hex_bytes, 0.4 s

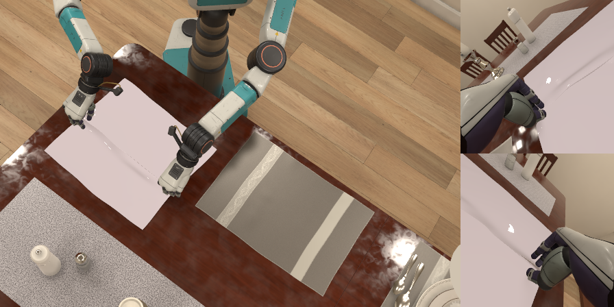R -282 1542 770, 0 100 0, -59 0 -80, 14, tips 15 26 122, 21 60 122, 4 51 123, -12 47 119, -28 50 106. L -4 1540 565, 0 100 0, 60 0 80, 0, tips 15 -37 124, 21 -52 120, 4 -52 125, -12 -47 119, -28 -55 107. Camera 1557, 11 91 40, 99 -12 0

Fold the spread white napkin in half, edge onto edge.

8067F97BB800800800E178008008008017FE8048007EB80080080080080080080080C7FF7BE800800800FFF81076E7C38008237EA8028127EA8008008007FD8367E9
